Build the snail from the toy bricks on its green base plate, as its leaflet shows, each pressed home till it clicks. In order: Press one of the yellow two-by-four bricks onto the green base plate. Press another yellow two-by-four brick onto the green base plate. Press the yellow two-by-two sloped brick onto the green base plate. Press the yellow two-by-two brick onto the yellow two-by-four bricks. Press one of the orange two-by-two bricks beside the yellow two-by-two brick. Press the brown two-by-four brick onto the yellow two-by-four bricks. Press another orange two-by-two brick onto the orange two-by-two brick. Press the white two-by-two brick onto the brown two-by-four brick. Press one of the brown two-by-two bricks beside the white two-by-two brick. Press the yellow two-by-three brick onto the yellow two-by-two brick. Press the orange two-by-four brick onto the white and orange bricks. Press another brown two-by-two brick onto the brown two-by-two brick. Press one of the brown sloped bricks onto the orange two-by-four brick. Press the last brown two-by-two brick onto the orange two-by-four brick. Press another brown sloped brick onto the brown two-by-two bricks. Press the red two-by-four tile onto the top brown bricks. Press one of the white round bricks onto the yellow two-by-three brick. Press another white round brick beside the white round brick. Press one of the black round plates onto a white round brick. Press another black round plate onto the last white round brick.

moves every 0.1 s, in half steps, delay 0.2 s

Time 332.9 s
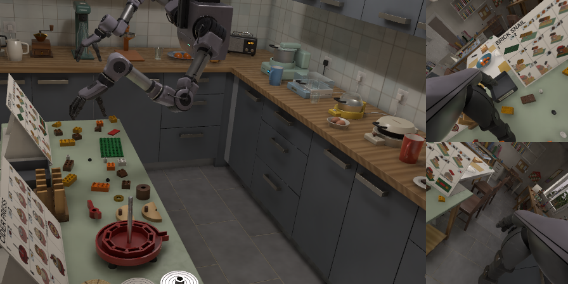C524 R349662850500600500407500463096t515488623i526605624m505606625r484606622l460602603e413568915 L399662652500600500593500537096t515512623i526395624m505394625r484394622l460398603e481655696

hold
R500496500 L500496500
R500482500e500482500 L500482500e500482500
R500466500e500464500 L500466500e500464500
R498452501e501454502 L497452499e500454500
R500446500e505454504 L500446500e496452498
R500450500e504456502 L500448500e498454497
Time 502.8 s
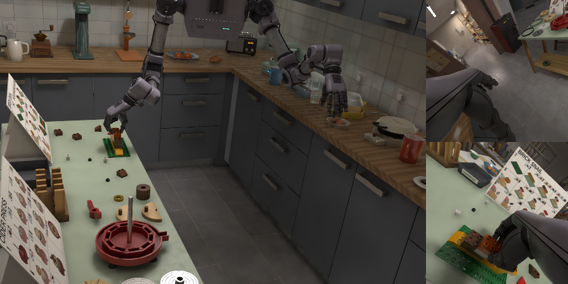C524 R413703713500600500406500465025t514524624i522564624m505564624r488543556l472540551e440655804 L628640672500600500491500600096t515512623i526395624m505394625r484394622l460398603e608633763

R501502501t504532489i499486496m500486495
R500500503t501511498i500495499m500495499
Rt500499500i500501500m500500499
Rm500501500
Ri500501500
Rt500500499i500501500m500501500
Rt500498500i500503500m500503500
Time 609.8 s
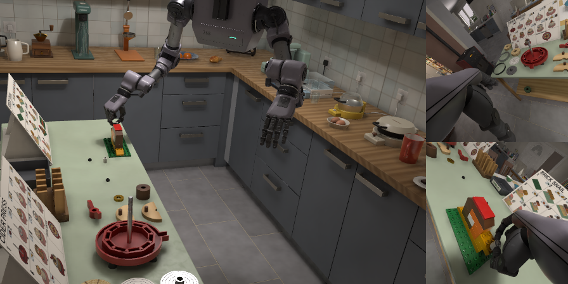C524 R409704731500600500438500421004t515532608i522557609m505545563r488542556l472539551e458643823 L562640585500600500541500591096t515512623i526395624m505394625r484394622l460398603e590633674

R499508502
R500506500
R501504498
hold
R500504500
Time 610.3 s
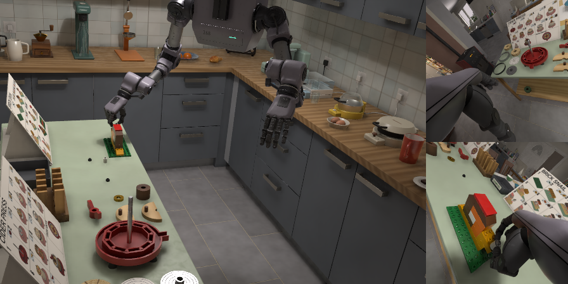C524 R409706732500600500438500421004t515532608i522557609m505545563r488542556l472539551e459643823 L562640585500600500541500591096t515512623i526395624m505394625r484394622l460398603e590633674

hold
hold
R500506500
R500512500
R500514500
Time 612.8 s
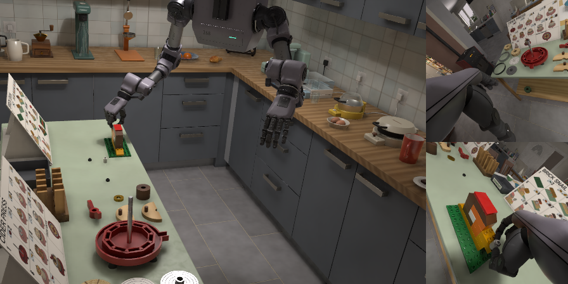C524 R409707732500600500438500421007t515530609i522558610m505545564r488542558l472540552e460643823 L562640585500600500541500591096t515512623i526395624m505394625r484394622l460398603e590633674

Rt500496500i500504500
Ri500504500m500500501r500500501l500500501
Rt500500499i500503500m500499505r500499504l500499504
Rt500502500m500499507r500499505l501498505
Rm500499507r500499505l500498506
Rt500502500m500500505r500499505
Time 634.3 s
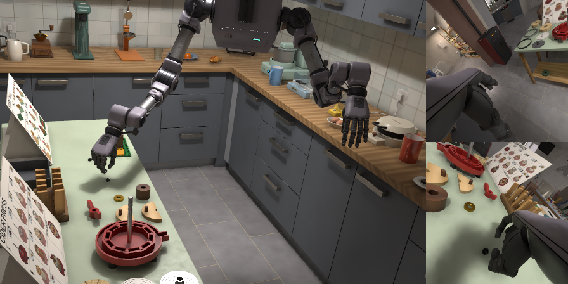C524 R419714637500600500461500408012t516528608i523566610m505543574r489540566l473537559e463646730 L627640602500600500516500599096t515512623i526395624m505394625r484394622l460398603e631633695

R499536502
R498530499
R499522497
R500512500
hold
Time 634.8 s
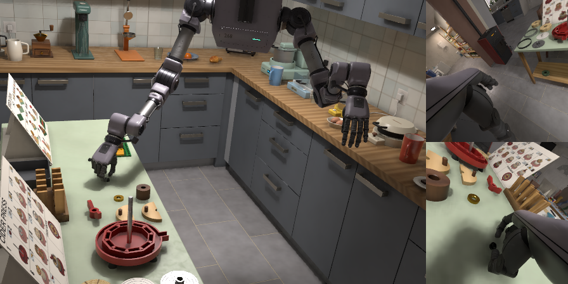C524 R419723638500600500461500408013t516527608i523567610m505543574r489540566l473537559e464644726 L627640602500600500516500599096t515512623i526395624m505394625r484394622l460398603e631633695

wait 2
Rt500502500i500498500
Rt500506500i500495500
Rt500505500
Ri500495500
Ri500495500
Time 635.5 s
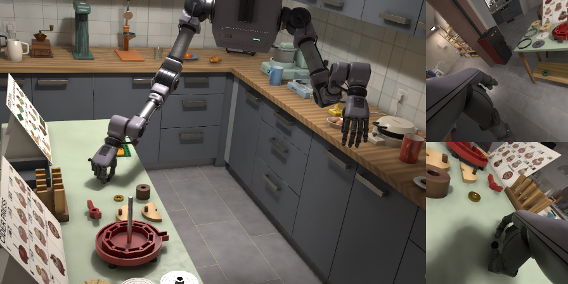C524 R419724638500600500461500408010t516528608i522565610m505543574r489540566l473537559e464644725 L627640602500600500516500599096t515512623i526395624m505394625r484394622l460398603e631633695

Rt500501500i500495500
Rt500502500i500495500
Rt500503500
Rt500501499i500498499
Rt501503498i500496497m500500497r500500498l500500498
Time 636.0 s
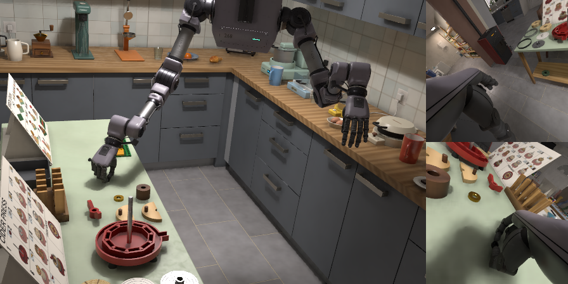C524 R419724638500600500461500408003t516532609i522557610m505543574r489540566l473537559e464644725 L627640602500600500516500599096t515512623i526395624m505394625r484394622l460398603e631633695

Rr500500497
Rt501505498i500495498m500500497l500500497
Rm500500497r500500497
Rm500500497r500500497l500500498
Rm500500497l500500498
Rm500500497r500500497l500500498
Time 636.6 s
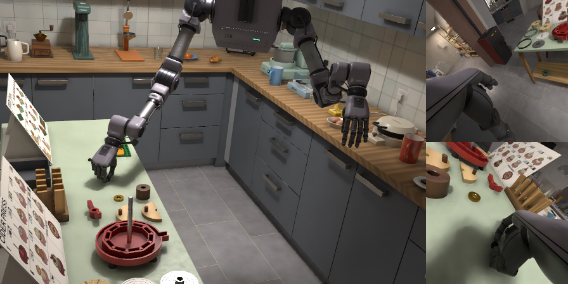C524 R419724638500600500461500408003t516532608i522556610m505543571r489540563l473537557e464644725 L627640602500600500516500599096t515512623i526395624m505394625r484394622l460398603e631633695

hold
R500498500m500500497r500501498l500501498
R500476500
R498452503
R498434511500496500500m500501499r500501499l500501499
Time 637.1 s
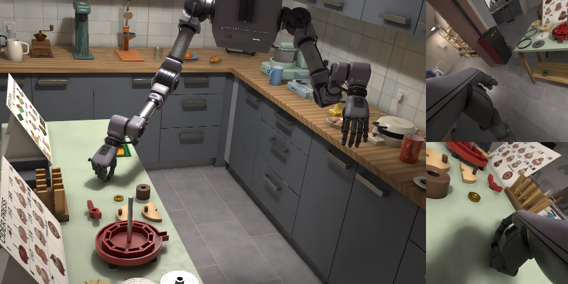C524 R419724638500600500461500408003t516532608i522556610m505543566r488541558l473538554e464644725 L627640602500600500516500599096t515512623i526395624m505394625r484394622l460398603e631633695

R501428522500494500500
R504444541500492500500
R504470558501494498500
R502488561501494498500
R499496546
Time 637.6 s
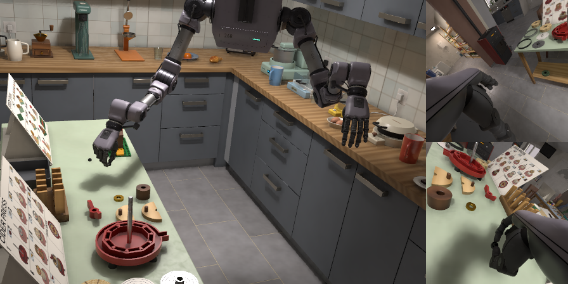C524 R420708644500600499465499406003t516532608i522556610m505544564r488542557l473539552e462648738 L627640602500600500516500599096t515512623i526395624m505394625r484394622l460398603e631633695

R498498527
R499500509
hold
hold
B500500499
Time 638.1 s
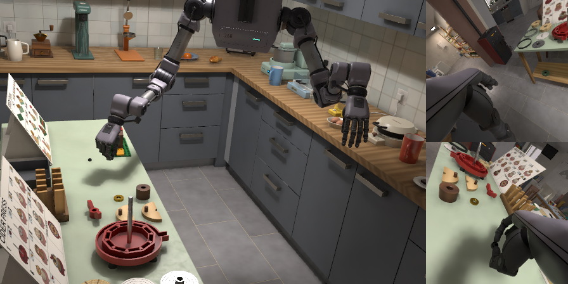C524 R420707652500600500467500406003t516532608i522556610m505544564r488542557l472539552e459650750 L627640602500600500516500599096t515512623i526395624m505394625r484394622l460398603e631633695

B500500489
B500500473
B500500455
B500500443
B500500437
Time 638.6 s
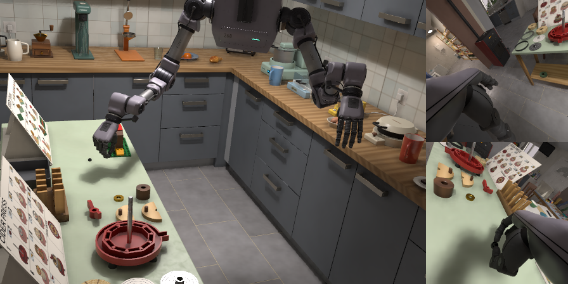C524 R414707658500600500462500408003t516532608i522556610m505544564r488542557l472539552e458650752 L619640598500600500520500598096t515512623i526395624m505394625r484394622l460398603e629633692

B500500441
B500500453
B500500470
hold
hold
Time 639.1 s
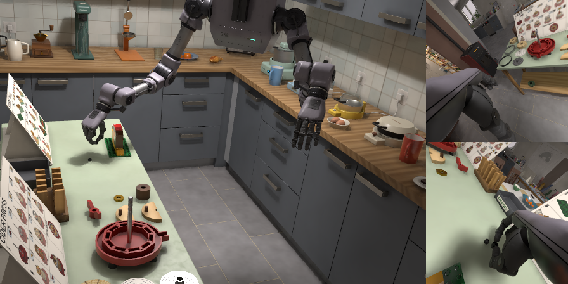C524 R396707687500600499444500417003t516532608i522556610m505544564r488542557l472539552e457650770 L585640587500600500539500592096t515512623i526395624m505394625r484394622l460398603e612633677

R500502500502500501500
R500500500
hold
hold
hold
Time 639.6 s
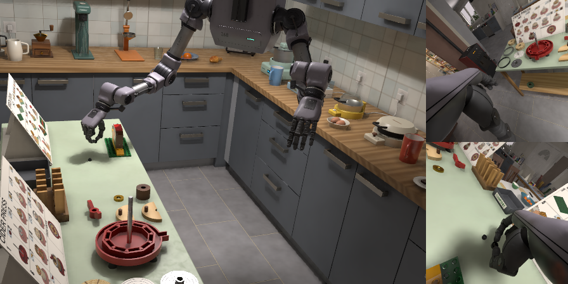C524 R395707688500600500444500417003t516532608i522556610m505544564r488542557l472539552e458650772 L583640586500600500540500592096t515512623i526395624m505394625r484394622l460398603e611633676

R502474507500498500500
R506448516500494500500
R509440544500490500500
R516452569500490500500
R521472589501490498500
R523490598501488498500
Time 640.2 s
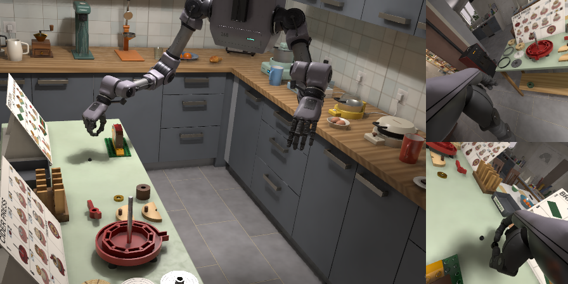C524 R396699692500600500447500415003t516532608i522557610m505544564r488542557l472539552e455649779 L583640586500600500540500592096t515512623i526395624m505394625r484394622l460398603e611633676

R524500600501488498500
R525502598501490498500
R525500592501490498500
R522500587501490498500
R517512561499492498500
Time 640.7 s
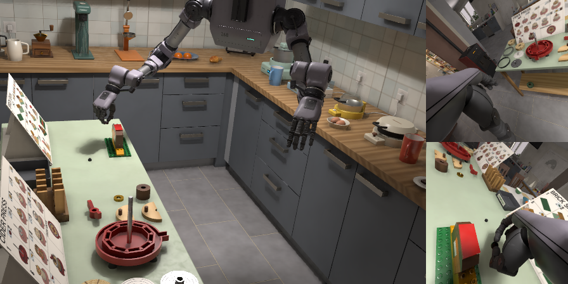C524 R402695716499600501455500411003t516532608i522556610m505544564r488542557l472539552e448638811 L583640586500600500540500592096t515512623i526395624m505394625r484394622l460398603e611633676

R510522538
R503522518500498500500
R498514506
R499506498
R501504498
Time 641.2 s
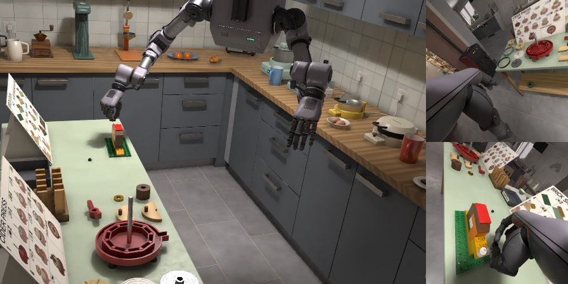C524 R406698731500600500460500408003t516532608i522556610m505544564r488542557l472539552e444626825 L583640586500600500540500592096t515512623i526395624m505394625r484394622l460398603e611633676

R500502500
hold
hold
R501506502
R503514503
R501514502
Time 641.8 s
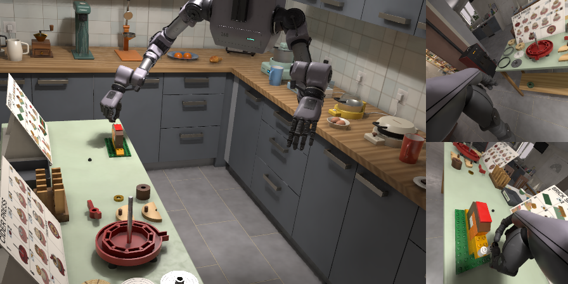C524 R406699730500600500460500408003t516532608i522556610m505544564r488542557l472539552e445627825 L583640586500600500540500592096t515512623i526395624m505394625r484394622l460398603e611633676

R500510500
R500506500
R500506500
hold
hold
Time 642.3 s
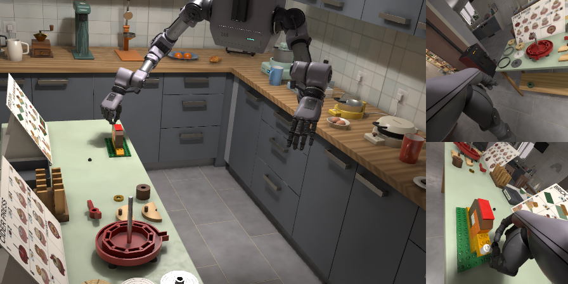C524 R406702731500600500460500408003t515532608i522556610m505544564r488542557l472539552e447629824 L583640586500600500540500592096t515512623i526395624m505394625r484394622l460398603e611633676

hold
R500498500
R500494500
hold
hold
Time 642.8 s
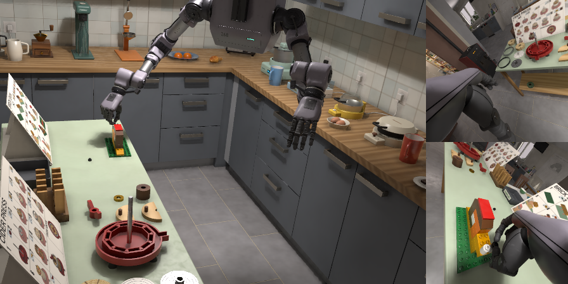C524 R406702731500600501460500408003t515532608i522556610m505544564r488542557l472539552e447629824 L583640586500600500540500592096t515512623i526395624m505394625r484394622l460398603e611633676

R501504498t501504499i500495497r500501500
R500506500
R500506500
hold
hold
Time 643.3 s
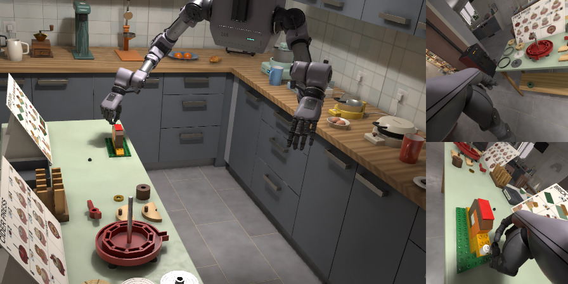C524 R406702730500600500460500408003t515532609i522556610m505544564r488542557l472539552e447629824 L583640586500600500540500592096t515512623i526395624m505394625r484394622l460398603e611633676

hold
R500506500
R500510500
R500510500
R500508500
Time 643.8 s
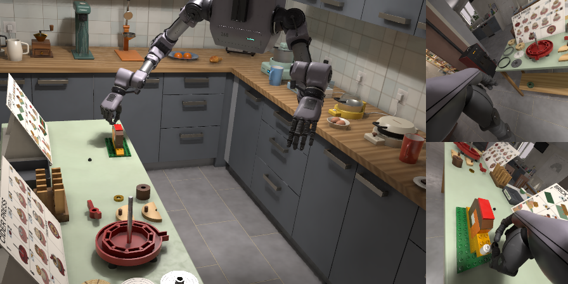C524 R406703731500600500460500408004t516531609i522556609m505544564r488543557l472539552e448630824 L583640586500600500540500592096t515512623i526395624m505394625r484394622l460398603e611633676

hold
hold
hold
hold
R501504502
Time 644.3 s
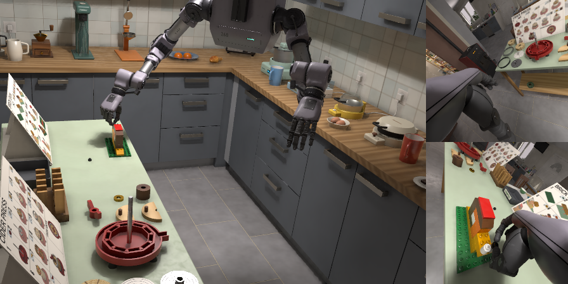C524 R406703730500600500461500408004t515531608i522556609m505544564r488543557l472539552e448631823 L583640586500600500540500592096t515512623i526395624m505394625r484394622l460398603e611633676

R501502502
R499500502
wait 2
Rt501504499i500496498
Rt500501500i500499500
Rt500499500i500501500
hold
Rt500498500i500502500
Rt500498500
Rt500496500i500504500
Ri501507500m500499503r500499503l500499502
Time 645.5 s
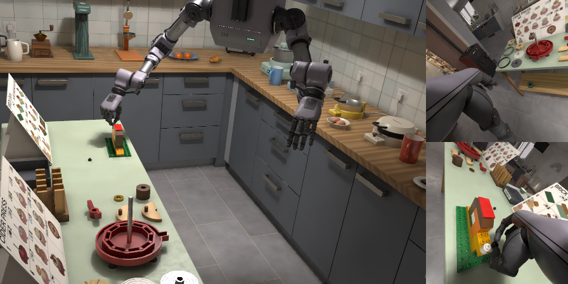C524 R406703731500600501460500408005t515530608i522558610m505544564r488543557l472539552e448630824 L583640586500600500540500592096t515512623i526395624m505394625r484394622l460398603e611633676

Rt500498500i500506500m500500506r500499505l500499504
Rt500501500i500503500m500499507r500498506l500499505
Rm500500506r500499505l500499505
Rm500500504r500499504
Rm500500503
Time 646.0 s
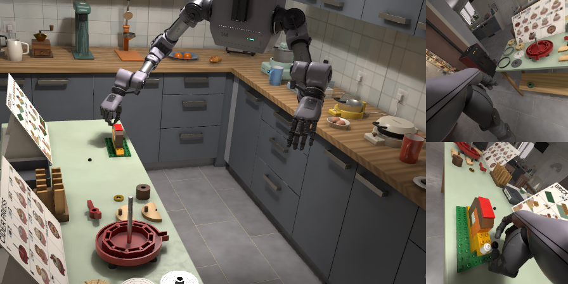C524 R406703731500600500460500408011t515528608i522564610m505543570r489541563l473538557e448630823 L583640586500600500540500592096t515512623i526395624m505394625r484394622l460398603e611633676

Rl500500501
hold
R501496498
R499480489
R495464474
R483472441500502500500
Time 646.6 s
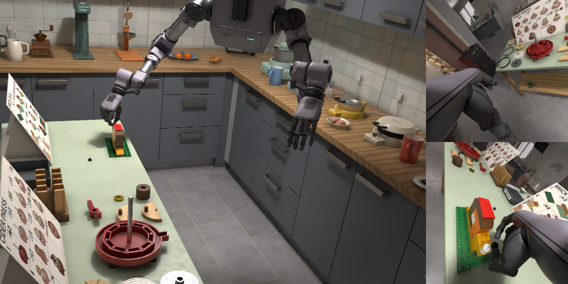C524 R406703730500600500460500408010t515529608i522564610m505543574r489540566l473537559e448630823 L583640586500600500540500592096t515512623i526395624m505394625r484394622l460398603e611633676

R476488413
R475498394
R475500396
R473500393
R472502391
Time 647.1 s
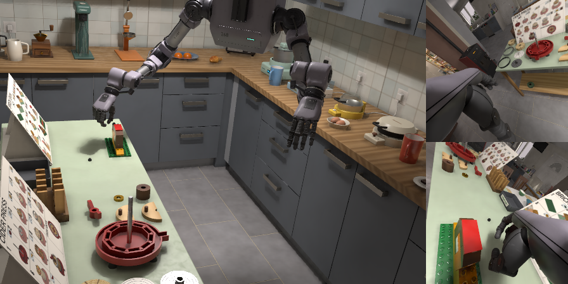C524 R401698711500600500460500409010t515529608i522564610m505543574r489540566l473537559e448640808 L583640586500600500540500592096t515512623i526395624m505394625r484394622l460398603e610633676

R471506393
R474514399
R478536415
R484556436
R493562465
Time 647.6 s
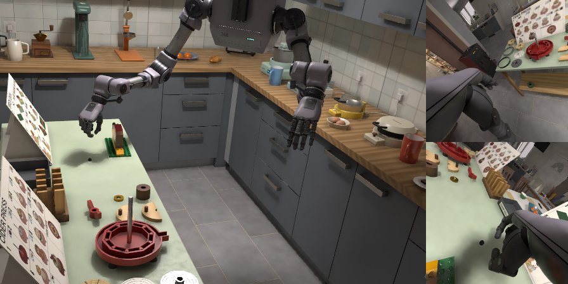C524 R394700684501600500460501408010t515529608i522564610m505543574r489540566l473537559e452648773 L583640586500600500540500592096t515512623i526395624m505394625r484394622l460398603e610633676

R497552487499502502500
R498536499
hold
hold
hold
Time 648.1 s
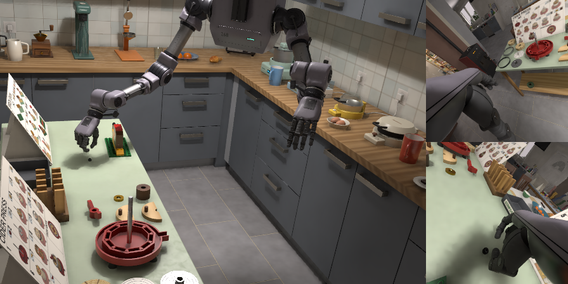C524 R392712677500600500459501409010t515529608i522564610m505543574r489540566l473537559e454646758 L583640586500600500540500592096t515512623i526395624m505394625r484394622l460398603e610633676

hold
R500516500t500498500i500502500
R500532500
R500538500t500498500i500502500
R499534498
R501536498
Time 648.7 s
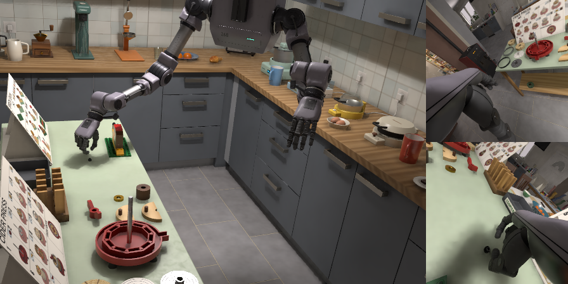C524 R392716677500600500459500409012t515528608i523565610m505543574r489540566l473537559e454646756 L583640586500600500540500592096t515512623i526395624m505394625r484394622l460398603e611633676

R501532498
R500524500
R500512500
R500504500
hold
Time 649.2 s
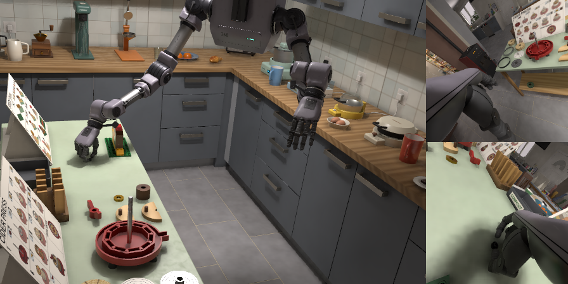C524 R392724677500600500459500409013t515527608i523566610m505543574r489540566l473537559e454644751 L583640586500600500540500592096t515512623i526395624m505394625r484394622l460398603e611633676

hold
Rt500504500i500496500
Rt500506500i499495500
Ri499495500
Ri499495500
Ri499495500
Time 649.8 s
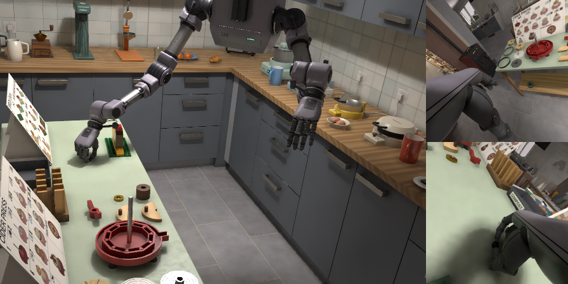C524 R392725677500600500459500409007t515531608i522562610m505543574r489540566l473537559e454644751 L583640586500600500540500592096t515512623i526395624m505394625r484394622l460398603e611633676

Rt500501500i499495500
Rt500498500i500499499
Rt501501498i500497497m500500498r500500499l500500498
Rt501502498m500500497r500500497
Rt501505498i500496498m500500497l500500497
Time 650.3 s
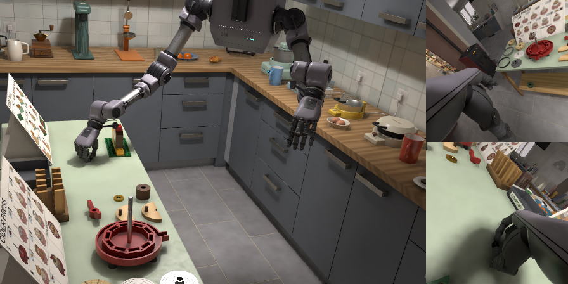C524 R392724677500600500459500409004t515531609i522558610m505543574r489540566l473537559e454644751 L583640586500600500540500592096t515512623i526395624m505394625r484394622l460398603e611633676

Ri500496499m500500497r500500497
Rm500500497r500500497l500500498
Rt500504499m500500497l500500498
Rm500500497r500500497l500500498
Rm500500497r500501497l500500498
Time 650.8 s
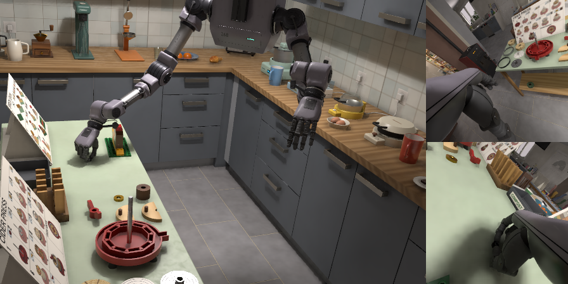C524 R392724677500600500459500409003t516532608i522557609m505543569r489540561l473537556e454644751 L583640586500600500540500592096t515512623i526395624m505394625r484394622l460398603e611633676

R501486502
R501460502m500501498l500501498
R500434506
R501416511
R505414526
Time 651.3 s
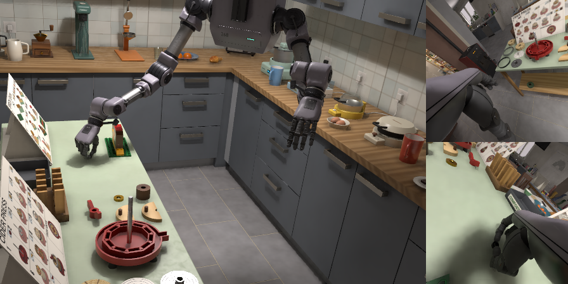C524 R392719677500600500459500409003t515532608i522557609m505544566r488541558l473538553e454645754 L583640586500600500540500592096t515512623i526395624m505394625r484394622l460398603e611633676

R511414542m500500499r500501499l500501500
R519428559
R526440571
R528458580
R528474588
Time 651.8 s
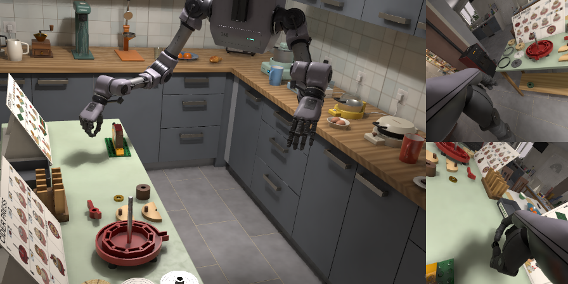C524 R395698687499600500459500409003t515532608i522557609m505544564r488542557l472539552e453648772 L583640586500600500540500592096t515512623i526395624m505394625r484394622l460398603e611633676

R526486594
R527494592
R529498591
R532500594
R532504594
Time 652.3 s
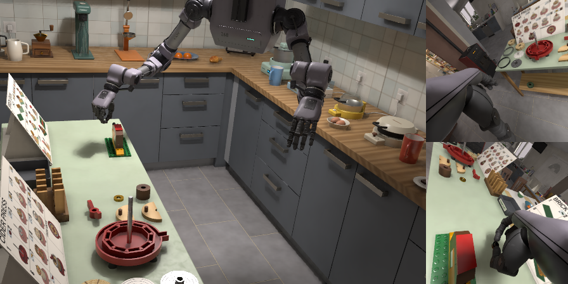C524 R403692711499600500459500409003t515532608i522557609m505544564r488542557l472539552e449642803 L583640586500600500540500592096t515512623i526395624m505394625r484394622l460398603e611632676

R528510587
R522520564
R512530539
R506532516
R503522505
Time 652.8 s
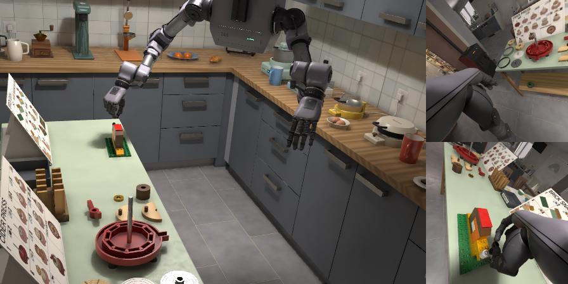C524 R410695731500600500459500409003t515532608i522557609m505544564r488542557l472539552e444623827 L583640586500600500540500592096t515512623i526395624m505394625r484394622l460398603e611632676

R500510500
R500506500
hold
hold
hold
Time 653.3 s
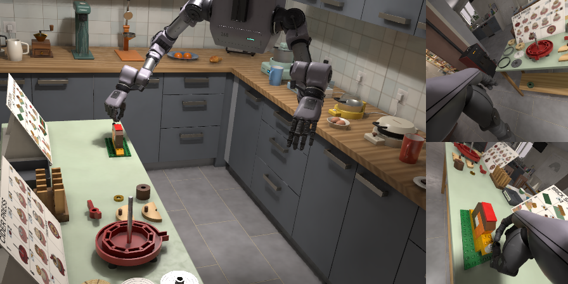C524 R410699732500600500459500409003t515532608i522557609m505544564r488542557l472539552e447626828 L583640586500600500540500592096t515512623i526395624m505394625r484394622l460398603e611633676

R499508498
R499516498
R501516498
R501510498
R500506500
R500506500
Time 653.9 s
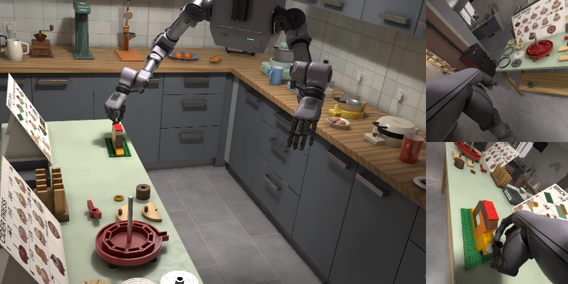C524 R410702732500600500459500409003t515532608i522557609m505544564r488542557l472539552e449629826 L583640586500600500540500592096t515512623i526395624m505394625r484394622l460398603e611633676

hold
hold
hold
R499498502
R499494502
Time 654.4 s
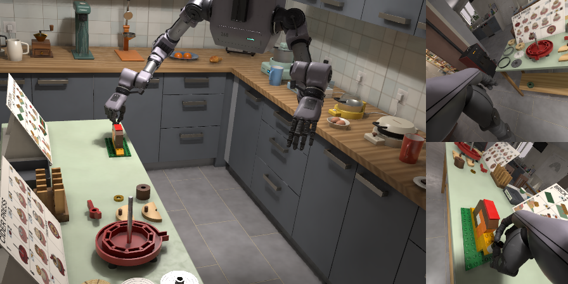C524 R410703732500600500459500409003t515532608i522557609m505544564r488542557l472539552e450630826 L583640586500600500540500592096t515512623i526395624m505394625r484394622l460398603e611633676

hold
hold
R500502500
R500504500
R500504500
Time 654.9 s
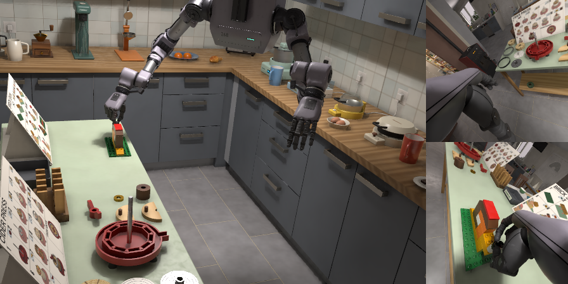C524 R410702732500600500459500409003t515533608i522557610m505544564r488542557l472539552e450629826 L583640586500600500540500592096t515512623i526395624m505394625r484394622l460398603e611633676

Rt502505498i500495498
R499502502
hold
hold
R500502500
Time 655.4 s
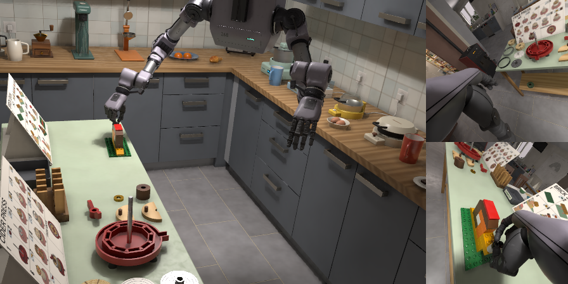C524 R410703732500600500459500409003t515532608i522557610m505544564r488542557l472539552e450630826 L583640586500600500540500592096t515512623i526395624m505394625r484394622l460398603e611633676

R500500500
R500496500
R499494502
hold
R498500499
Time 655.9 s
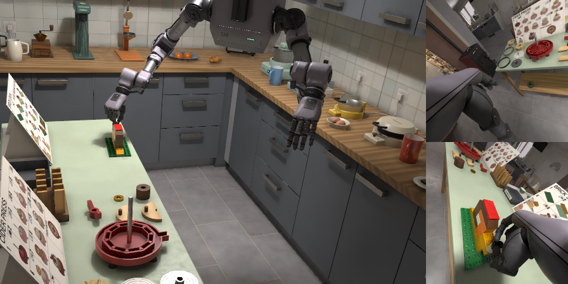C524 R410702732500600500459500409003t516532608i522557610m505544564r488542557l472539552e450629826 L583640586500600500540500592096t515512623i526395624m505394625r484394622l460398603e611633676

R498504499
R500506500
R500504500
Rt501504499
hold
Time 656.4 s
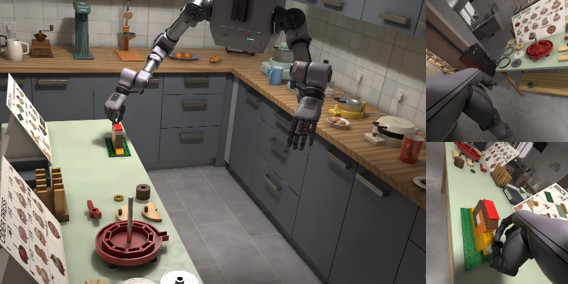C524 R410703733500600500459500409003t516532608i522557610m505544564r488542557l472539552e450629826 L583640586500600500540500592096t515512623i526395624m505394625r484394622l460398603e611633676

hold
R500498500
R500494500
hold
R498498501
